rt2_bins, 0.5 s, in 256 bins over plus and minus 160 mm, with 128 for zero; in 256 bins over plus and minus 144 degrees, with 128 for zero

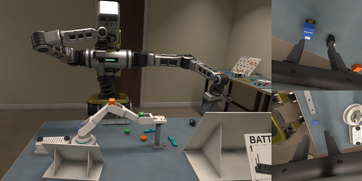R 284 -36 318, 0 0 -100, 100 -6 0, 35. L 340 575 107, -25 -10 -96, 32 -95 1, 54. Base. Camera 1268 3 513, -95 14 -28, 14 99 4

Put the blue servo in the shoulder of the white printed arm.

0 128 128 128 128 128 128 174 120 143 111 128 128 129 130 128 128 128
